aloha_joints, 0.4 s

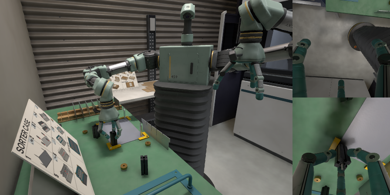R joints 73 50 -82 110 -133 106 61, 450 -244 59, -4 4 -100, -81 58 5, 31, tips 0 -21 145, 21 12 146, -22 12 147. L joints 112 58 -80 123 -115 136 -70, 362 271 320, 0 0 -100, 0 -100 0, 142, tips 0 82 147, 71 -41 147, -71 -41 147. Torso joints 405. Base. Camera 981 210 472, -85 -42 -32, -44 90 -3
[1.948, 1.005, -1.395, 2.147, -2.002, 2.365, -1.227, 1.00, 0.000, 0.082, 0.147, 0.071, -0.041, 0.147, -0.071, -0.041, 0.147, 1.280, 0.875, -1.439, 1.922, -2.313, 1.851, 1.065, 0.22, 0.000, -0.021, 0.145, 0.021, 0.012, 0.146, -0.022, 0.012, 0.147, 0.405, 0.000, 0.000, 0.000]

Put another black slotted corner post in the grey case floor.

[1.948, 1.005, -1.394, 2.147, -2.002, 2.365, -1.227, 1.00, 0.000, 0.082, 0.147, 0.071, -0.041, 0.147, -0.071, -0.041, 0.147, 1.280, 0.875, -1.439, 1.923, -2.313, 1.852, 1.065, 0.32, 0.000, -0.029, 0.146, 0.026, 0.015, 0.146, -0.027, 0.016, 0.147, 0.405, 0.000, 0.000, 0.000]
